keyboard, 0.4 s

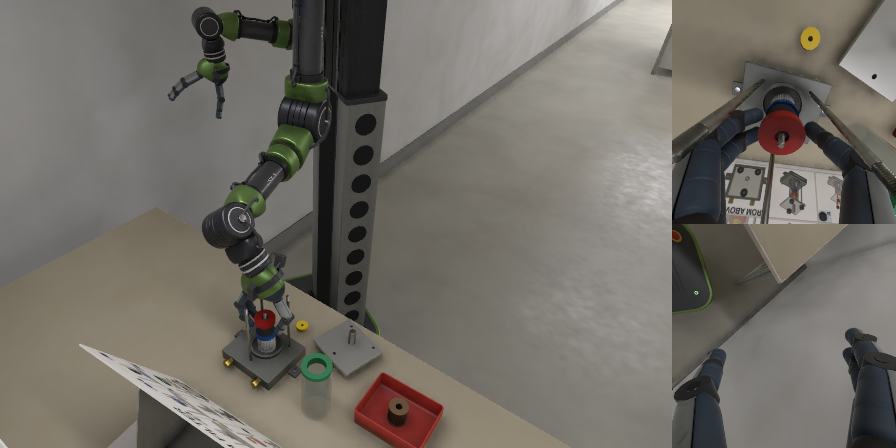R -391 610 1398, -48 85 -20, -79 -52 -33, 126, tips 0 -75 146, 12 74 147, -12 74 147. L -117 782 706, 0 100 -1, 89 0 -46, 44, tips 0 31 145, 12 -31 146, -12 -30 146. Base. Camera 882, 2 59 80, 100 -4 0

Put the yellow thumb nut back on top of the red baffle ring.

R> w1 L> d9 r82 w10 x1 thumb 0 -6 0 index 0 5 0 middle 0 6 0
